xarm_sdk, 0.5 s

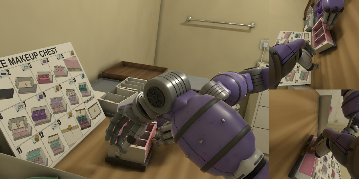R 605 39 46, 81 10 -57, -12 99 -1, 1, tips 16 35 124, 16 59 125, 6 45 62, -10 43 56. L 672 185 86, 39 18 -90, -42 91 0, 36, tips 15 -21 124, 21 -73 125, 4 -72 125, -13 -72 121. Base. Camera 500 728 426, 24 -92 -32, -95 -28 9
right.set_servo_cartesian([605.0, 39.5, 46.1, -179.5, 55.0, -172.4])
right.set_gripper_position(12)
right.move_thumb(16.3, 35.3, 123.5)
right.move_index(16.3, 58.5, 125.3)
right.move_middle(6.5, 44.9, 62.4)
right.move_ring(-10.1, 42.8, 55.6)
left.set_servo_cartesian([671.5, 184.6, 86.4, -179.9, 25.3, -154.9])
left.set_gripper_position(318)
left.move_thumb(14.8, -21.4, 124.1)
left.move_index(21.0, -72.7, 125.0)
left.move_middle(3.9, -72.0, 125.0)
left.move_ring(-13.0, -72.4, 121.3)
base.move(0.0, 0.0, 0.0)

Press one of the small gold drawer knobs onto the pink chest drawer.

right.set_servo_cartesian([598.9, 39.1, 45.8, -179.6, 55.0, -172.6])
right.set_gripper_position(4)
right.move_thumb(19.5, 55.6, 115.6)
right.move_index(20.0, 36.4, 115.8)
right.move_middle(6.4, 44.7, 62.7)
right.move_ring(-10.1, 42.6, 55.8)
left.set_servo_cartesian([671.6, 184.5, 86.4, -179.9, 25.3, -154.9])
left.set_gripper_position(321)
left.move_thumb(15.0, -20.9, 124.0)
left.move_index(21.0, -72.5, 125.0)
left.move_middle(4.4, -72.4, 124.9)
left.move_ring(-13.0, -72.1, 121.3)
base.move(0.0, -0.2, 0.0)
